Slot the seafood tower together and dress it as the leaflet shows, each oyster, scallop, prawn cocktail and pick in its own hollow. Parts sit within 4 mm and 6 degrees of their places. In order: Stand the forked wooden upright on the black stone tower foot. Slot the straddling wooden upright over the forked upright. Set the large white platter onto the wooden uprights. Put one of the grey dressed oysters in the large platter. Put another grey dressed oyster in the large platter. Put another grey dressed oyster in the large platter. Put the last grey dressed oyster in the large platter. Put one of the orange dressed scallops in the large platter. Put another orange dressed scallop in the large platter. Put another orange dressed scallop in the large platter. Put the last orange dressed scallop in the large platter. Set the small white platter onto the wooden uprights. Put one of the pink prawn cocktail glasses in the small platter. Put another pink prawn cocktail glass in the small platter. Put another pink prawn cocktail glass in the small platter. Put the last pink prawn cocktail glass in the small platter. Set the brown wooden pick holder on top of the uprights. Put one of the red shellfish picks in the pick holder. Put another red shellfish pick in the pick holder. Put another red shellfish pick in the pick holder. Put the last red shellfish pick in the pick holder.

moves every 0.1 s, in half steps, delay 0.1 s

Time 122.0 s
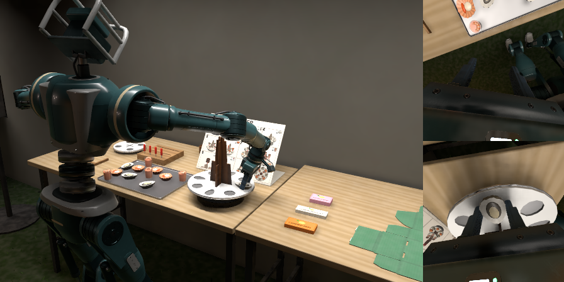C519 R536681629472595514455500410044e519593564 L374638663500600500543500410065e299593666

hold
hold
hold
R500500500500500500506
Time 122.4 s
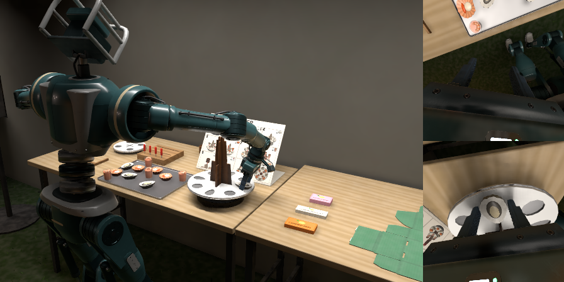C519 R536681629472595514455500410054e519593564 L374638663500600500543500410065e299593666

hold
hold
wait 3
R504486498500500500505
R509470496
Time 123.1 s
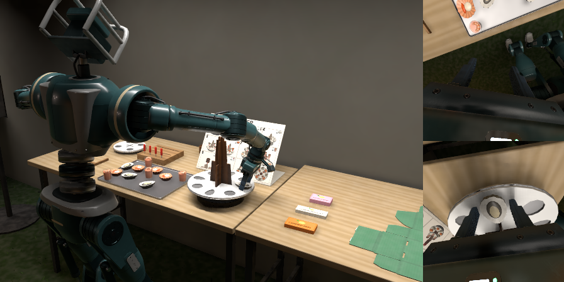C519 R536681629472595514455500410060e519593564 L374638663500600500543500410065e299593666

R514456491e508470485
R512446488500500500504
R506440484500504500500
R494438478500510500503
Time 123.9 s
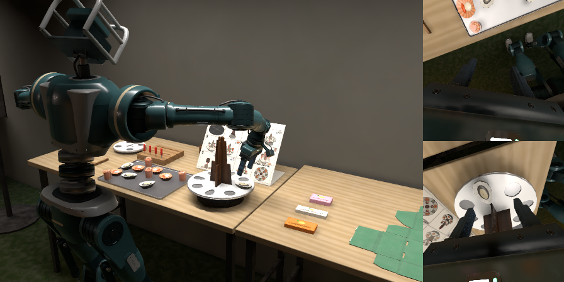C519 R534659620475595518443501418076e523579545 L374638663500600500543500410065e299593666

R453442452498534501500
R453442452498534501505
R458444454501530502500e483488426
R464450457501526502500
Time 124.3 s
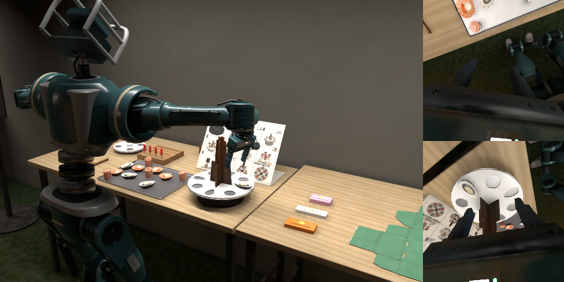C519 R523646609480595524424501435081e521575526 L374638663500600500543500410065e299593666

R470462465498520501500
R479474475498514501500
R489486487
R496496495501502502504
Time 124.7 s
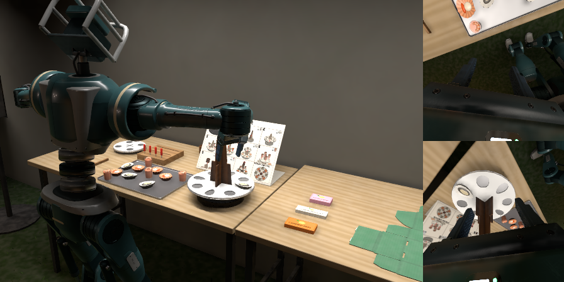C519 R516637602484595527415500448081e517574514 L374638663500600500543500410065e299591665

R500500500
hold
R500500500500500500497
hold
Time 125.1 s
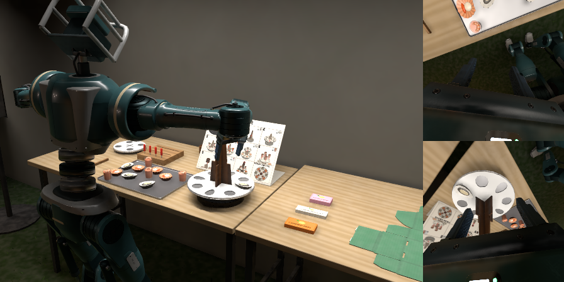C519 R516637601484595527414500449085e517574513 L374638663500600500543500410065e299591665

hold
hold
B501501497
B503502486
B505504472
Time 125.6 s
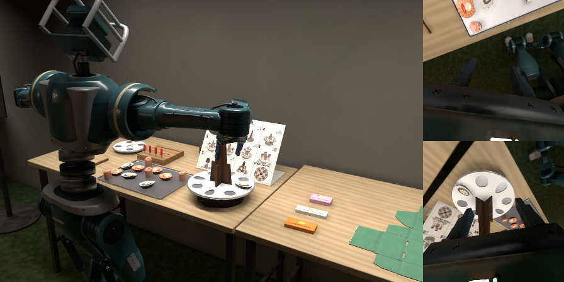C519 R516637601484595528414500449082e516574513 L374638663500600500543500410065e299591666

B507507458
B509509446
B511509436
B512510430
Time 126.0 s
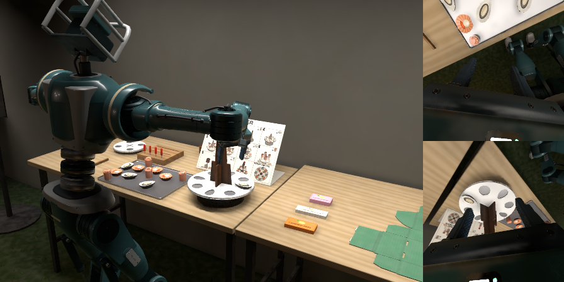C519 R519637590487595529409500460082e509574503 L385638668500600500532500405065e311591680

B513511427
B513511428
B512510432
B511508439
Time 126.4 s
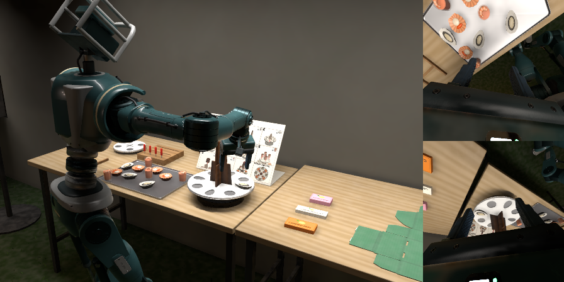C519 R520637569494595531402500480082e492574486 L407638674500600500510500401065e337591702

B509507448
B507506460
R500500500 B504504475
B502502489
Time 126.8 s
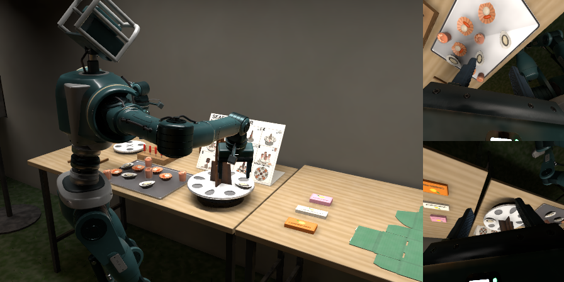C519 R519637554499595532400500496082e477574476 L424638676500600500494500400065e359591714

hold
hold
hold
hold
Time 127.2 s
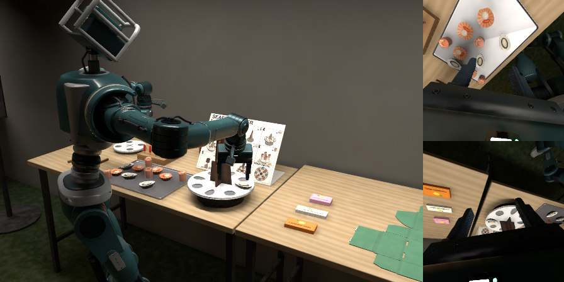C519 R519637552499595532400500498082e476574475 L426638676500600500493500400065e362591715

L488516504500498500500
L475536512
L460554519500496500500
L450562523500494500500
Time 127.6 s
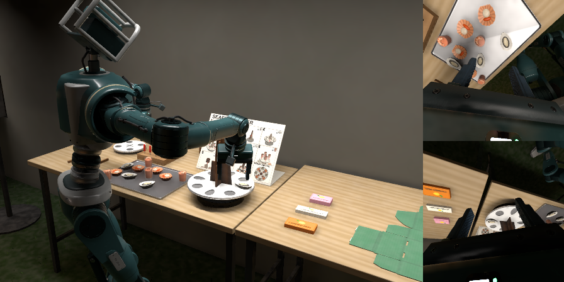C519 R519637552499595532400500498082e476574475 L423642677500600500493500400065e358588714

L441562525500494500500
L441562525500494500500
L445566527500494500500
L447572527500494500503
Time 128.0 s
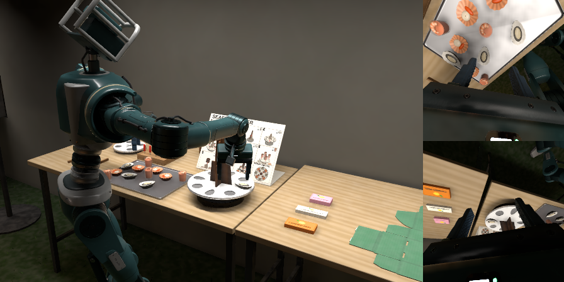C519 R519637552499595532400500498082e475574475 L411656682500600500498500400065e349572712

L456572521500494500500
L465570515500496500496
L478564511
L484558509
